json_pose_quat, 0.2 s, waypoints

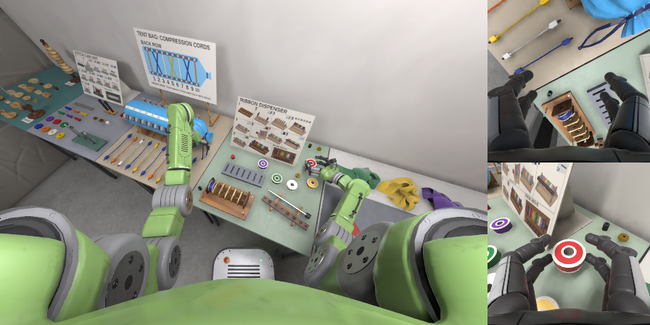R 582 -374 76, 81 41 -43, 45 -89 0, 51, tips 18 -34 147, 18 33 146, -18 34 147, -18 -35 147. L 586 243 169, 7 6 -100, 60 -80 0, 110, tips 18 63 147, 18 -63 147, -18 -62 147, -18 63 147. Base. Head 0 57. Camera 104 -1 823, 54 0 -84, 0 -100 0
{"right": {"position": [0.582, -0.374, 0.076], "rotation": [0.123, -0.822, -0.198, -0.520], "gripper": 0.051, "thumb": [0.018, -0.034, 0.147], "index": [0.018, 0.033, 0.146], "middle": [-0.018, 0.034, 0.147], "ring": [-0.018, -0.035, 0.147]}, "left": {"position": [0.586, 0.243, 0.169], "rotation": [0.015, -0.947, -0.318, -0.042], "gripper": 0.110, "thumb": [0.018, 0.063, 0.147], "index": [0.018, -0.063, 0.147], "middle": [-0.018, -0.062, 0.147], "ring": [-0.018, 0.063, 0.147]}, "base": [0.000, 0.000, 0.000], "head": [0.001, 0.999]}

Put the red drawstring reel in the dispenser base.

{"right": {"position": [0.555, -0.364, 0.103], "rotation": [0.125, -0.818, -0.207, -0.521], "index": [0.018, 0.034, 0.147], "middle": [-0.018, 0.030, 0.146], "ring": [-0.018, -0.030, 0.146]}, "head": [-0.001, 0.999]}
